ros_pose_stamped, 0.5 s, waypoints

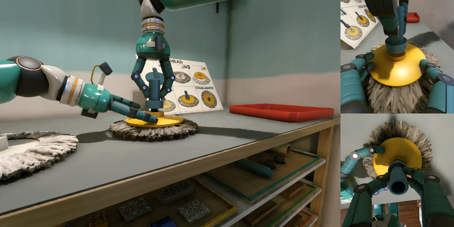R 558 -262 99, 0 0 -100, -16 -99 0, 20, tips 0 -19 144, 12 18 146, -12 18 146. L 558 -224 47, 0 -93 -35, -100 3 -9, 100, tips 0 59 146, 12 -57 147, -12 -58 147. Base. Camera 164 -51 106, 82 -55 -14, -56 -83 0
right_pose: {position: {x: 0.5581, y: -0.2622, z: 0.0995}, orientation: {x: -0.997, y: 0.078, z: 0.001, w: 0.001}}
right_gripper: {position: 0.0200}
right_thumb: {thumb_x: 0.0000, thumb_y: -0.0192, thumb_z: 0.1442}
right_index: {index_x: 0.0115, index_y: 0.0184, index_z: 0.1460}
right_middle: {middle_x: -0.0115, middle_y: 0.0176, middle_z: 0.1460}
left_pose: {position: {x: 0.5576, y: -0.2236, z: 0.0467}, orientation: {x: 0.554, y: -0.609, z: 0.420, w: 0.383}}
left_gripper: {position: 0.0999}
left_thumb: {thumb_x: 0.0000, thumb_y: 0.0593, thumb_z: 0.1457}
left_index: {index_x: 0.0115, index_y: -0.0572, index_z: 0.1469}
left_middle: {middle_x: -0.0115, middle_y: -0.0582, middle_z: 0.1468}
base: {forward: 0.0000, left: 0.0000, turn_left: 0.000}

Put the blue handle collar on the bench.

right_pose: {position: {x: 0.5584, y: -0.2631, z: 0.1004}, orientation: {x: -0.900, y: -0.437, z: 0.000, w: 0.002}}
right_gripper: {position: 0.0051}
right_thumb: {thumb_x: 0.0000, thumb_y: 0.0064, thumb_z: 0.1312}
right_index: {index_x: 0.0115, index_y: -0.0041, index_z: 0.1369}
right_middle: {middle_x: -0.0115, middle_y: -0.0051, middle_z: 0.1361}
left_pose: {position: {x: 0.5588, y: -0.2227, z: 0.0356}, orientation: {x: 0.555, y: -0.615, z: 0.416, w: 0.374}}
left_gripper: {position: 0.0969}
left_thumb: {thumb_x: 0.0000, thumb_y: 0.0566, thumb_z: 0.1463}
left_index: {index_x: 0.0115, index_y: -0.0570, index_z: 0.1469}
left_middle: {middle_x: -0.0115, middle_y: -0.0564, middle_z: 0.1474}
